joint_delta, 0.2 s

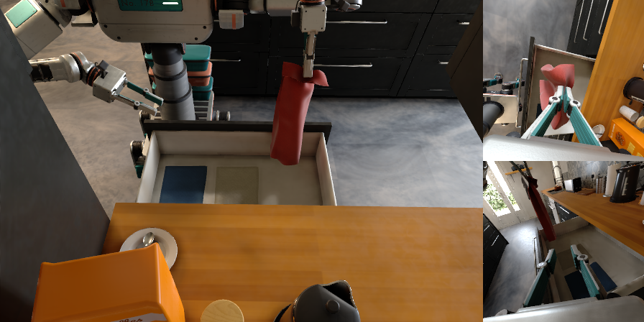R joints 61 46 -70 134 -129 39 3, 431 31 1036, 23 90 -36, 97 -26 -2, 36. L joints 126 81 -87 115 154 -141 0, 434 496 1177, 27 5 -96, 96 0 27, 3. Torso joints 285. Camera 1275 317 1791, -63 -1 -77, -1 100 0

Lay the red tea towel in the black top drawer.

R499500500499501499500500 L497513496516506497506503
